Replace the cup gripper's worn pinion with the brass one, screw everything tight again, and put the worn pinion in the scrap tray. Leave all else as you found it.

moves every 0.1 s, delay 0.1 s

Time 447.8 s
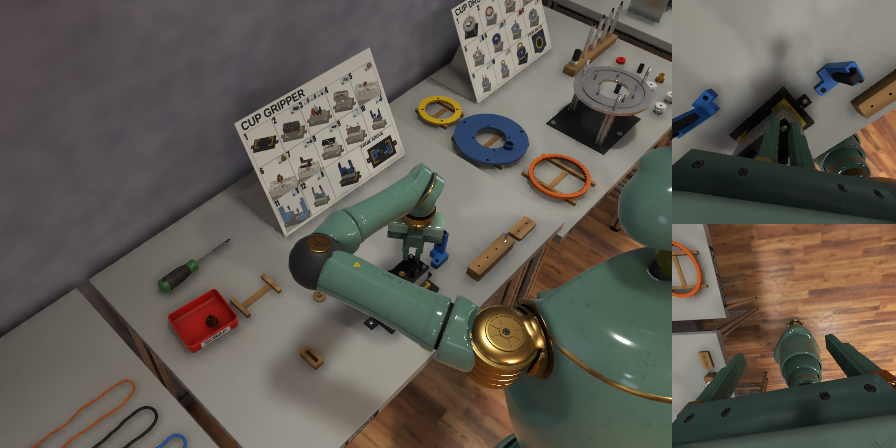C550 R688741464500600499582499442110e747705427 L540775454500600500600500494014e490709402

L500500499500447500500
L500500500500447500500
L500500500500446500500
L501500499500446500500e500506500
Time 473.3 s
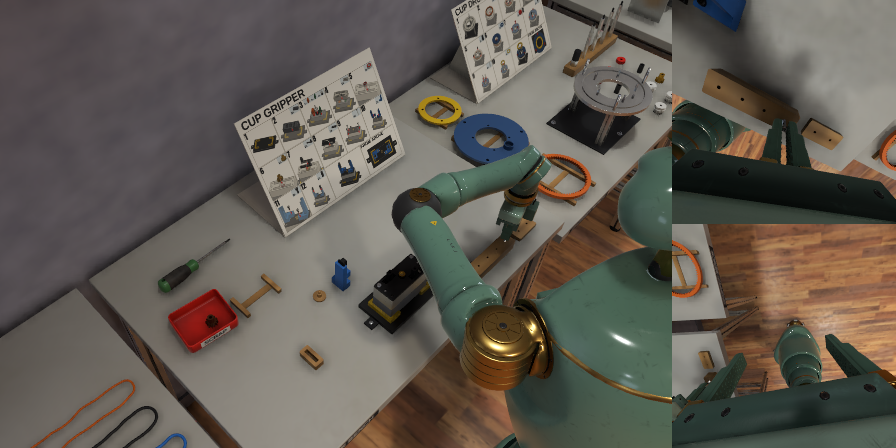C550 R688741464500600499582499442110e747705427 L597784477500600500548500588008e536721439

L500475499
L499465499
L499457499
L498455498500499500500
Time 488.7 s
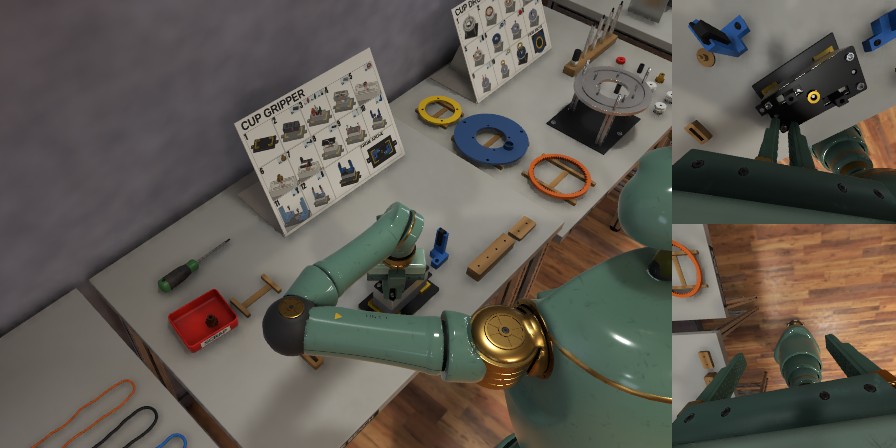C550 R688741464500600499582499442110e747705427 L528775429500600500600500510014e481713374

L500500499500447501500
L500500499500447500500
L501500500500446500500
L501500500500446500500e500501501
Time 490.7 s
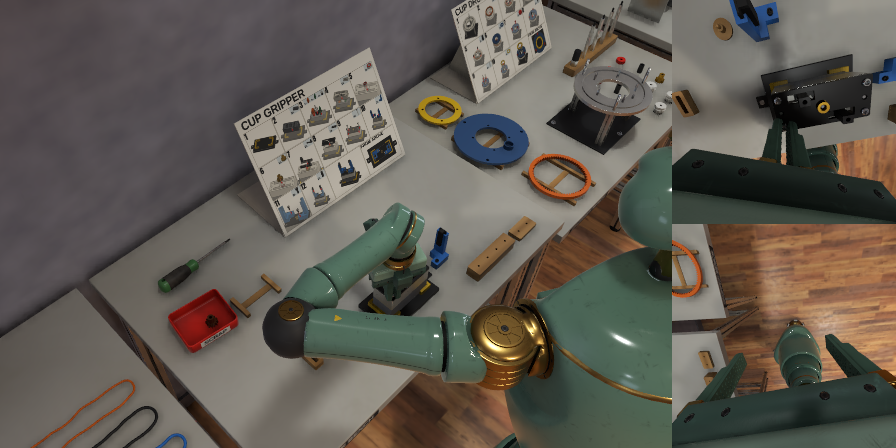C550 R688741464501600499582499442110e747704427 L528775429500600500597500523008e481714374

L500500501501553500500e500494500
L501499501501554500500
L501499500500555500500
L501499500500554500500
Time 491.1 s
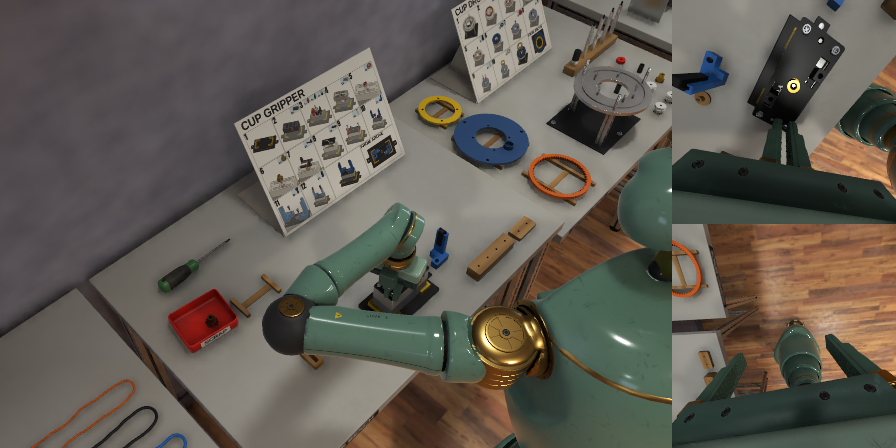C550 R688741464501600499582499442110e747705427 L527775429499600500583501444008e481712374

L501499500500553499500
L501499500500554499500
L501499500500554500500
L501499500500554500500e500493501
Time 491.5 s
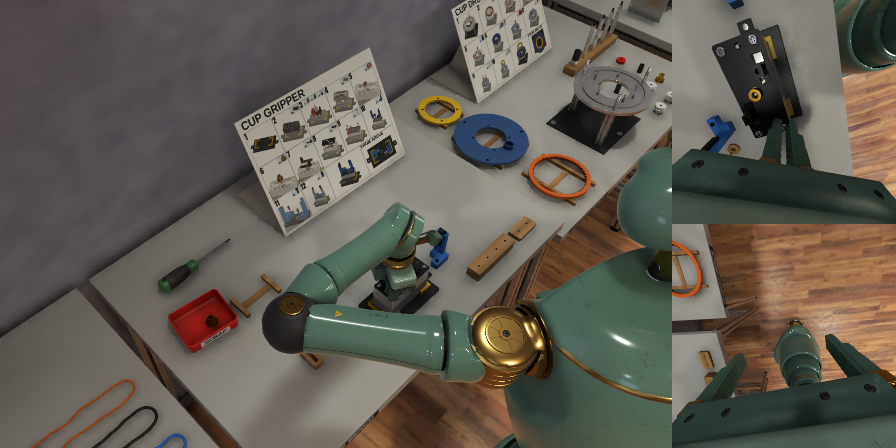C550 R687741464501600499582499442110e747705427 L527775429500600500514500401008e481711374

L501499500500554500500
L501499500500553500500
L501499499500550500500
L501499499500531500500
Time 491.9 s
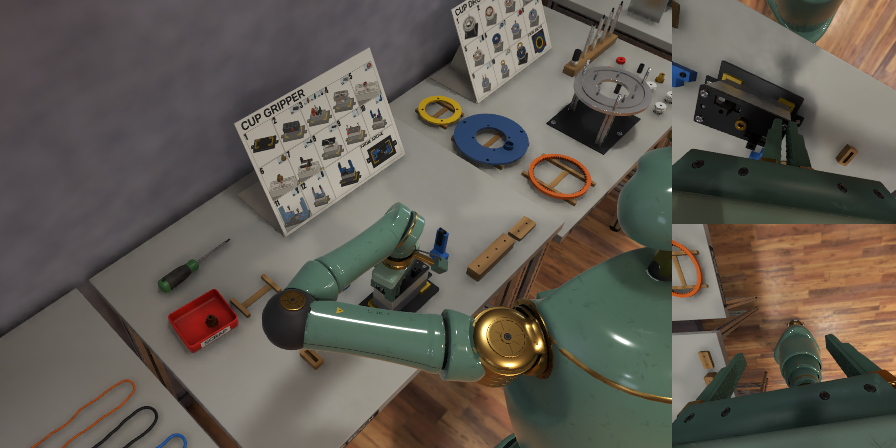C550 R688741464501600499582499442110e747705427 L527775429500600500437500422008e482709374

L501499499500510500500
hold
hold
L501499499500477500514
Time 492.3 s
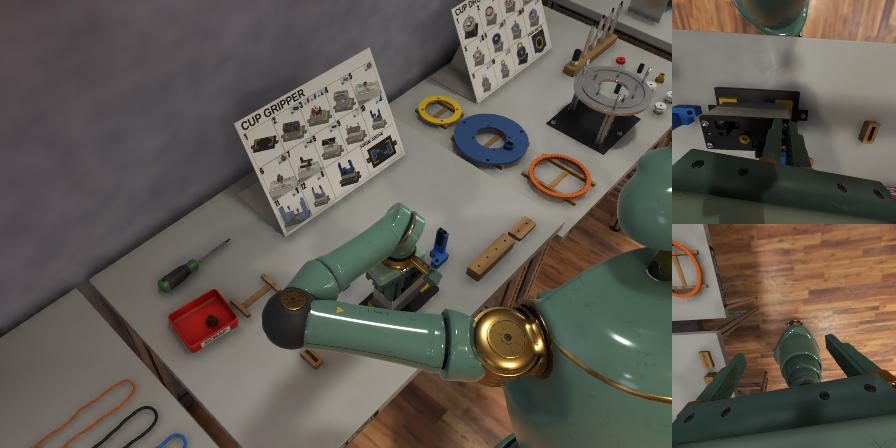C550 R688741464501600499582499442110e747705427 L527775429500600501418500443008e482708374

L501499499500454500506
L500499500500447500500
L499500500500445499500
L500500499500446499500e500502498
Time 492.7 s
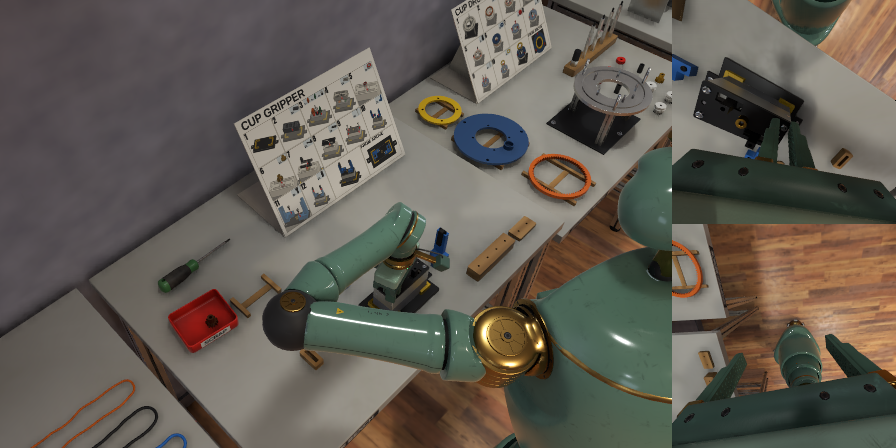C550 R688741464500600499582499442110e747705427 L527775429499600500460500408014e482710374

L500500500500447500500
L500500500500447500500
L500500500500446500500
L500499500500446500500
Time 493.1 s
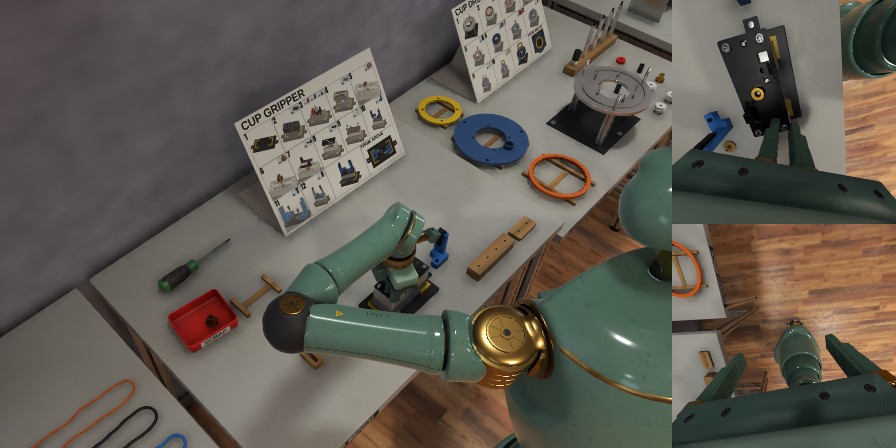C550 R688741464500600499582499442110e747704427 L527775429500600500541500409014e481711374

L500500499500446500500e500499500
L500500499500447501500
L500499500500446501500
L500500500500447500500
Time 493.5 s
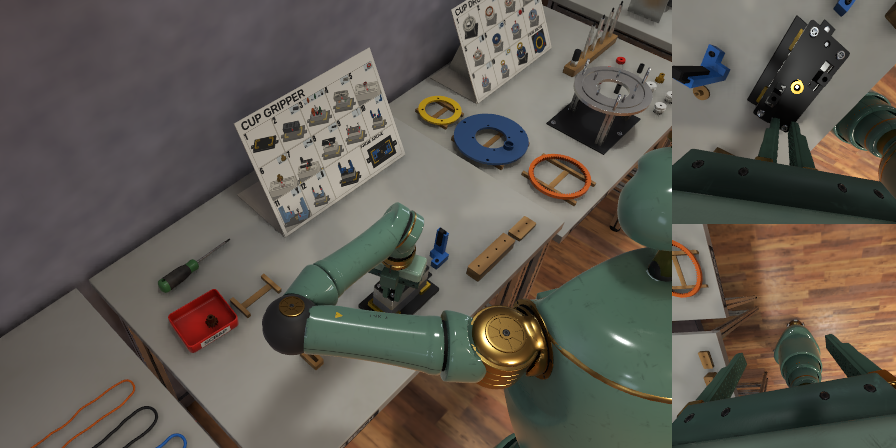C550 R688741464500600499582499442110e747705427 L528775429500600500595500469014e481712374

L500500500501446500500
L500499500500445500500
L500500499500446500500
L500500500500446500500
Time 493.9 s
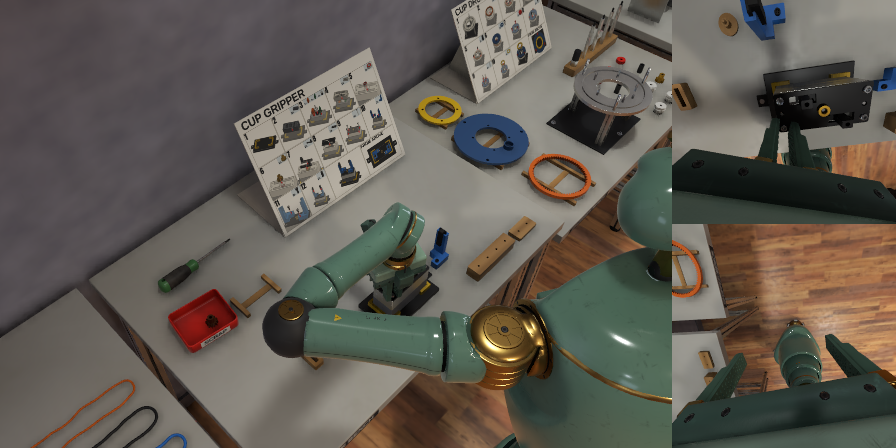C550 R688741464500600499582499442110e747705427 L528775429500600500587500549014e481714374

L500500500500446500500
L501500500500447500500
L501500500500446500500e499500499
L500500499500446500500
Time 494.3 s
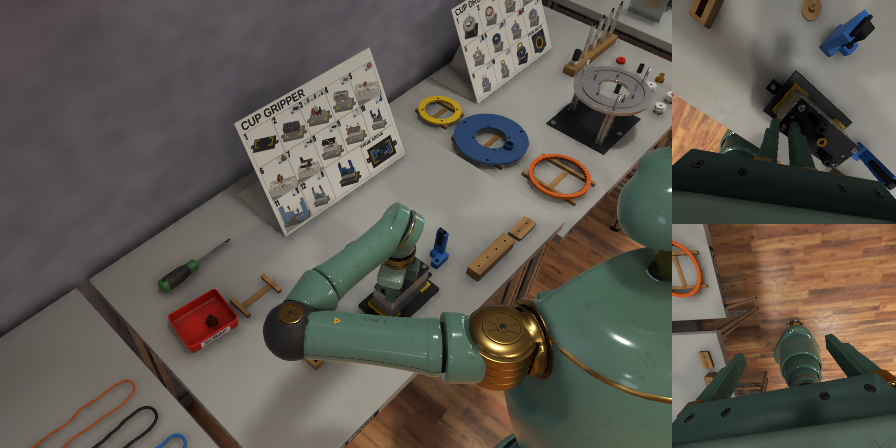C550 R688741464500600499582499442110e747705427 L528775429500600500522500598014e481716374

L500500499500450500500
L500500500500470500500
L500500500500494500486
L501500500500521500500
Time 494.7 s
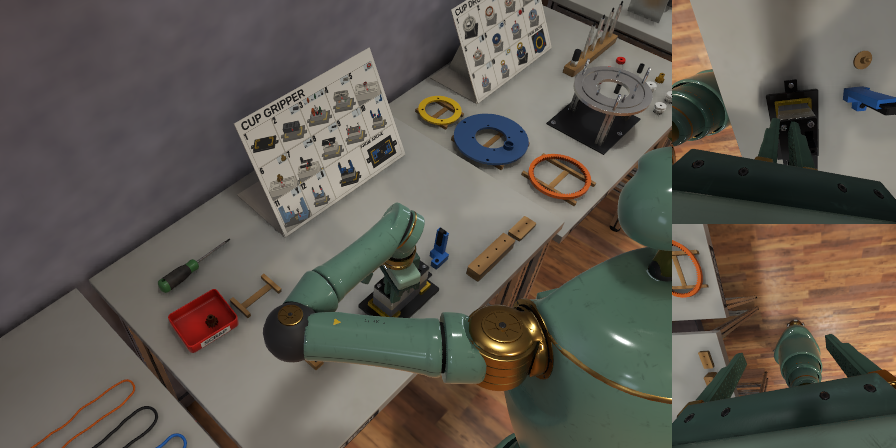C550 R688741464501600499582499442110e747705427 L528775430500600500456500590014e481717373

L500500500500544500500
L500500500500554500500
L501500500500554500500
L501500500500554500500e499494500
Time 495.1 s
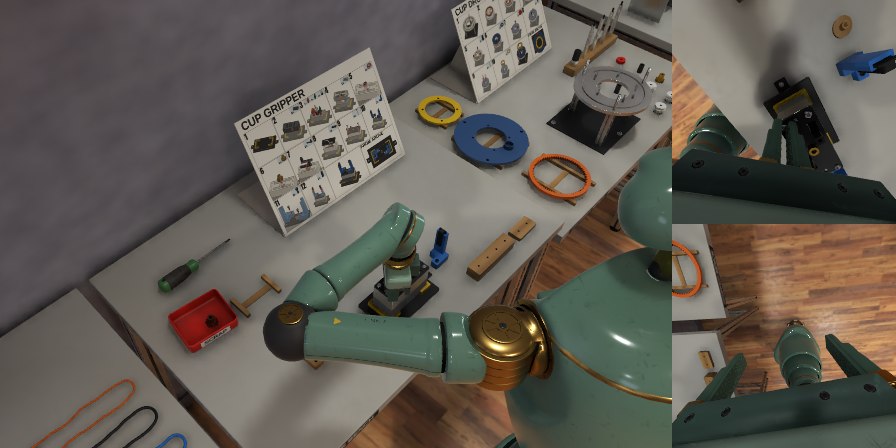C550 R688741464500600499582499442110e747705427 L528775429500600500509500600008e481716373

L501500500500554500500
L501500500500554500500
L501500500500554500500
L501500500500554500500
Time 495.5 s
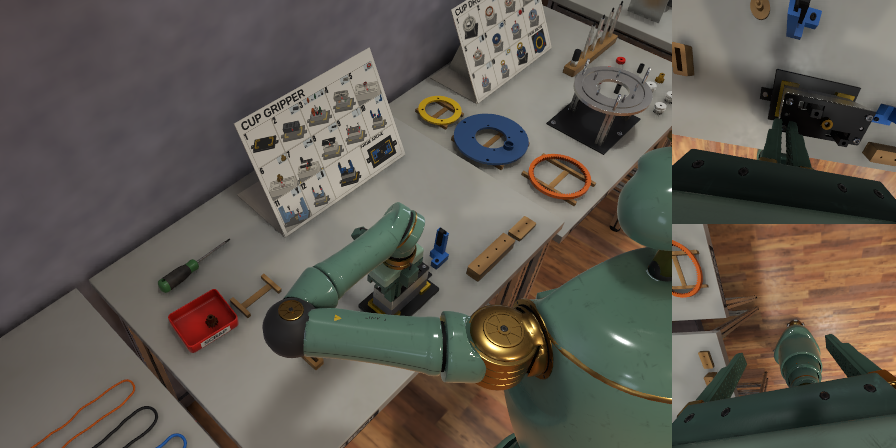C550 R688741464501600499582499442110e747705427 L528775429500600500579501561008e481714374

L501499500500554499500
L501499500500554499500
L500499499500555500500e499494498
L500499499501554500500
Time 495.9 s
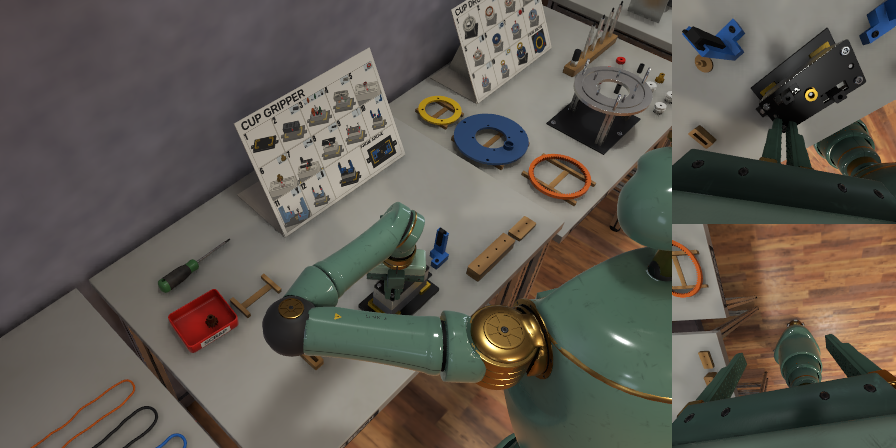C550 R687741464501600499582499442110e747705427 L528775429500600500598500482008e481713374

L500499499500554500500
L500499500500554500500
L500499500500554500500
L500499500500554500500
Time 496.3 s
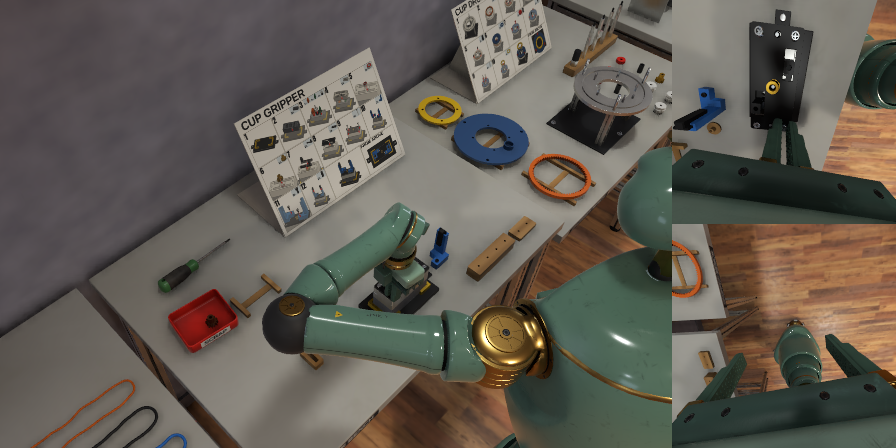C550 R688741464500600499582499442110e747705427 L527775429500600500553501415008e481711374

L500499500500554500500e501493502
L500499500500553500500
L500499500500553500500
L500499500500554500500
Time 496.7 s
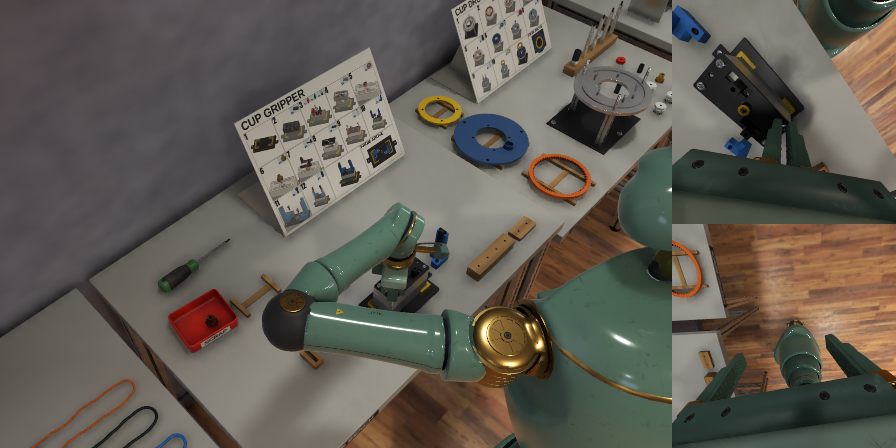C550 R688741464500600499582499442110e747705427 L527775429500600500473500404008e482709374

L500499500500551500500
L500499500500531500500
L500499500500510500500
hold
